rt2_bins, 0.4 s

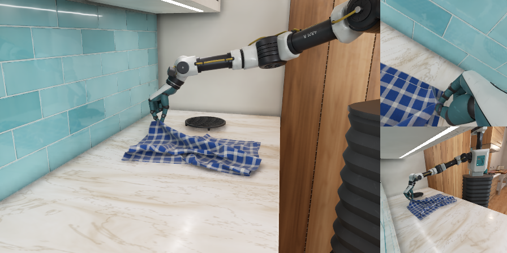R 351 -751 71, 5 21 -98, 71 -69 -11, 0, tips 15 40 124, 16 55 125, 6 45 63, -10 43 57, -22 41 52. Camera 825 321 376, -47 -84 -27, -87 49 0

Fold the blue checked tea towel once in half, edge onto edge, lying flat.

0 127 129 128 128 128 128 255 128 128 128 128 128 128 128 128 128 128 128 128 128 128 128
